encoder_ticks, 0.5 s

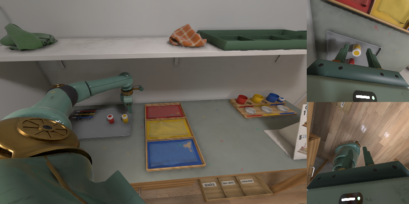R joints 40 59 -49 127 102 -119 97, 361 -270 143, 5 0 -100, 0 -100 0, 30. L joints 46 71 -48 79 107 -98 -6, 432 539 123, 0 0 -100, -64 -77 0, 54. Torso joints 381. Base. Head 41 39. Camera 116 58 629, 58 51 -63, 66 -75 0
2505,2715,1489,3496,3207,696,3149,30,2567,2850,1503,2947,3261,928,1982,54,381,0,0,2048,2519,2493

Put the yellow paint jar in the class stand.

2504,2715,1489,3496,3207,697,3148,30,2567,2850,1503,2948,3261,927,1984,54,381,-23,21,2048,2518,2493
